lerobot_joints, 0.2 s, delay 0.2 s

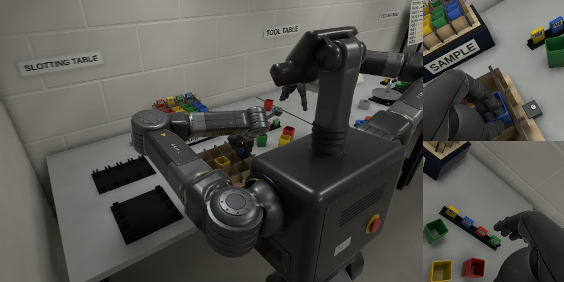R joints 7 112 14 120 95 -61 38, 425 -365 203, 0 0 -100, 100 0 0, 96, tips 15 -12 123, 21 106 124, 4 106 125, -13 107 122, -28 104 102. L joints 102 7 -93 116 55 -86 115, 396 -113 84, 0 -24 -97, -100 2 0, 0, tips 14 -38 124, 24 -51 125, 6 -51 125, -10 -43 56, -22 -41 51. Torso joints 230. Base. Camera -223 430 634, 72 -45 -53, -54 -84 -1
{"right_j1.pos": 7.1, "right_j2.pos": 112.0, "right_j3.pos": 13.6, "right_j4.pos": 119.8, "right_j5.pos": 94.7, "right_j6.pos": -60.8, "right_j7.pos": 38.0, "right_grip.pos": 100, "right_thumb_x.pos": 14.9, "right_thumb_y.pos": -12.0, "right_thumb_z.pos": 123.1, "right_index_x.pos": 21.1, "right_index_y.pos": 105.6, "right_index_z.pos": 124.2, "right_middle_x.pos": 3.9, "right_middle_y.pos": 106.3, "right_middle_z.pos": 125.3, "right_ring_x.pos": -12.6, "right_ring_y.pos": 106.7, "right_ring_z.pos": 121.6, "right_little_x.pos": -28.2, "right_little_y.pos": 104.4, "right_little_z.pos": 102.2, "left_j1.pos": 102.2, "left_j2.pos": 7.4, "left_j3.pos": -92.7, "left_j4.pos": 115.6, "left_j5.pos": 55.5, "left_j6.pos": -86.1, "left_j7.pos": 114.7, "left_grip.pos": 0, "left_thumb_x.pos": 13.6, "left_thumb_y.pos": -38.1, "left_thumb_z.pos": 124.2, "left_index_x.pos": 23.5, "left_index_y.pos": -51.5, "left_index_z.pos": 124.9, "left_middle_x.pos": 5.9, "left_middle_y.pos": -51.4, "left_middle_z.pos": 124.7, "left_ring_x.pos": -10.5, "left_ring_y.pos": -42.9, "left_ring_z.pos": 56.0, "left_little_x.pos": -22.0, "left_little_y.pos": -41.3, "left_little_z.pos": 50.7, "t1.pos": 229.7, "forward.pos": 0.0, "left.pos": 0.0, "turn_left.pos": 0.0}

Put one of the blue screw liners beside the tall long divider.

{"right_j1.pos": 7.1, "right_j2.pos": 112.1, "right_j3.pos": 13.7, "right_j4.pos": 119.8, "right_j5.pos": 94.7, "right_j6.pos": -60.8, "right_j7.pos": 38.1, "right_grip.pos": 100, "right_thumb_x.pos": 14.9, "right_thumb_y.pos": -11.9, "right_thumb_z.pos": 123.1, "right_index_x.pos": 21.1, "right_index_y.pos": 105.6, "right_index_z.pos": 124.3, "right_middle_x.pos": 3.9, "right_middle_y.pos": 106.2, "right_middle_z.pos": 125.3, "right_ring_x.pos": -12.6, "right_ring_y.pos": 106.7, "right_ring_z.pos": 121.6, "right_little_x.pos": -28.2, "right_little_y.pos": 104.3, "right_little_z.pos": 102.2, "left_j1.pos": 103.2, "left_j2.pos": 4.3, "left_j3.pos": -93.9, "left_j4.pos": 112.9, "left_j5.pos": 57.6, "left_j6.pos": -89.0, "left_j7.pos": 112.4, "left_grip.pos": 0, "left_thumb_x.pos": 13.4, "left_thumb_y.pos": -52.0, "left_thumb_z.pos": 119.3, "left_index_x.pos": 21.7, "left_index_y.pos": -46.1, "left_index_z.pos": 123.1, "left_middle_x.pos": 5.5, "left_middle_y.pos": -46.9, "left_middle_z.pos": 121.8, "left_ring_x.pos": -10.7, "left_ring_y.pos": -43.2, "left_ring_z.pos": 55.9, "left_little_x.pos": -21.6, "left_little_y.pos": -41.3, "left_little_z.pos": 50.7, "t1.pos": 229.7, "forward.pos": 0.0, "left.pos": 0.0, "turn_left.pos": 0.0}
